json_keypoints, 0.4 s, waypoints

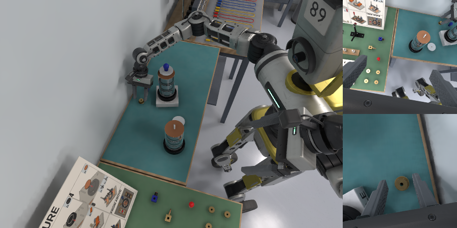R 529 -327 41, 18 33 -93, 88 -48 0, 44. L 291 170 426, 50 -32 -80, -54 -84 0, 110. Base. Camera 511 325 867, -11 -53 -84, -98 21 -1
{"right": {"points": [507.5, -366.3, 152.1, 501.2, -311.3, 41.0, 556.9, -341.9, 40.9]}, "left": {"points": [231.5, 208.2, 522.5, 256.4, 115.0, 425.9, 326.5, 224.4, 425.8]}, "base": [0.0, 0.0, 0.000]}

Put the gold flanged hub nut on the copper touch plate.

{"right": {"points": [505.5, -370.3, 131.3, 499.2, -315.3, 20.2, 554.9, -345.9, 20.1]}, "left": {"points": [231.5, 208.0, 522.6, 256.4, 114.9, 425.9, 326.3, 224.5, 425.9]}, "base": [-0.1, 0.0, 0.000]}
